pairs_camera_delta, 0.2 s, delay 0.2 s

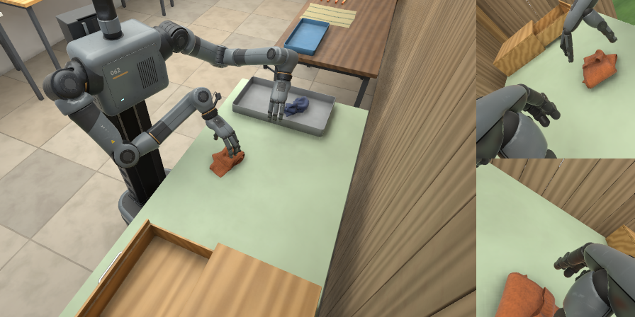R -48 -59 1247, 2 68 73, 74 48 -47, 96, tips 17 -13 122, 29 106 123, 6 107 125, -18 107 121. L 156 -203 1312, -1 66 75, 25 -72 64, 70, tips 16 -3 123, 27 -89 125, 6 -90 124, -16 -90 121. Base. Camera 988, 0 -66 -75

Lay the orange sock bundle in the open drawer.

R: position x=+4 y=+20 z=+23 rotation rx=+0.0 ry=-1.4 rz=-1.6 thumb thumb_x=+0 thumb_y=+0 thumb_z=+0 index index_x=+0 index_y=+0 index_z=+0 middle middle_x=+0 middle_y=+0 middle_z=+0 ring ring_x=+0 ring_y=+0 ring_z=+0 | L: grip=+1 thumb thumb_x=+0 thumb_y=+0 thumb_z=+0 index index_x=+0 index_y=+0 index_z=+0 middle middle_x=+0 middle_y=-1 middle_z=+0 ring ring_x=+0 ring_y=+0 ring_z=+0 | base forward=+0 left=+0 turn_left=+0.0
